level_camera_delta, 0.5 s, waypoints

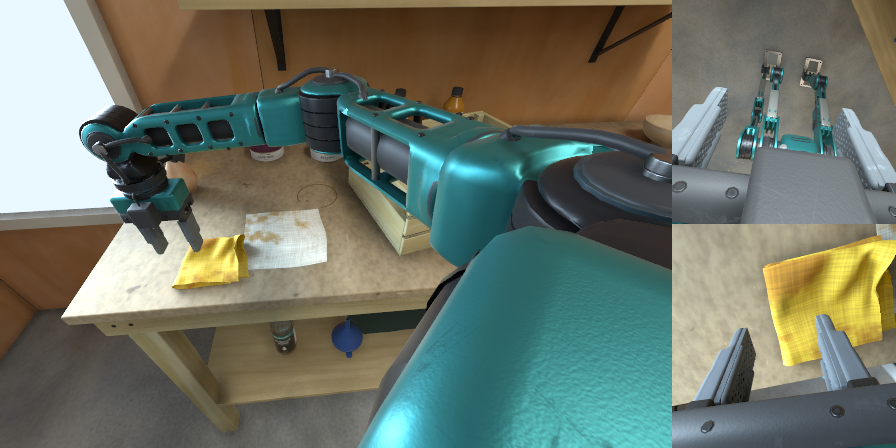R -285 379 372, 4 100 0, 100 -4 6, 54. L -311 192 34, 0 100 0, 63 0 77, 94. Camera 437, 0 67 75, 100 0 0

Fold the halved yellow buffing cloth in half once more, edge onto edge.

R539496501500500499490 L500500500
